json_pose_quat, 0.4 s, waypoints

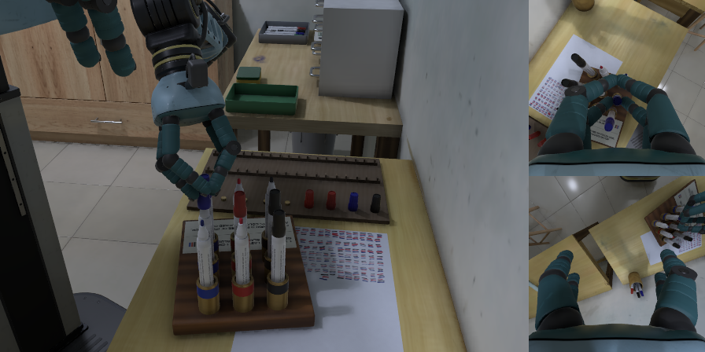R 536 -221 1137, 0 0 -100, 0 100 0, 112, tips 19 -66 131, 19 66 131, -19 66 131, -19 -66 131. L 497 -11 936, 48 -33 -81, -56 -83 0, 0, tips 19 5 130, 19 -5 130, -19 -12 131, -19 13 131. Base. Camera 822 -383 1241, -47 72 -51, 84 55 0
{"right": {"position": [0.536, -0.221, 1.137], "rotation": [0.001, 0.000, -1.000, 0.000], "gripper": 0.112, "thumb": [0.019, -0.066, 0.131], "index": [0.019, 0.066, 0.131], "middle": [-0.019, 0.066, 0.131], "ring": [-0.019, -0.066, 0.131]}, "left": {"position": [0.497, -0.011, 0.936], "rotation": [0.091, 0.909, -0.281, 0.294], "gripper": 0.000, "thumb": [0.019, 0.005, 0.130], "index": [0.019, -0.005, 0.130], "middle": [-0.019, -0.012, 0.131], "ring": [-0.019, 0.013, 0.131]}, "base": [0.000, 0.000, 0.000]}

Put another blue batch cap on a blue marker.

{"left": {"position": [0.499, -0.010, 0.924], "rotation": [0.095, 0.907, -0.287, 0.295], "thumb": [0.019, -0.004, 0.125], "index": [0.019, 0.010, 0.122], "middle": [-0.019, 0.007, 0.122], "ring": [-0.019, -0.006, 0.122]}, "base": [0.000, 0.000, -0.001]}
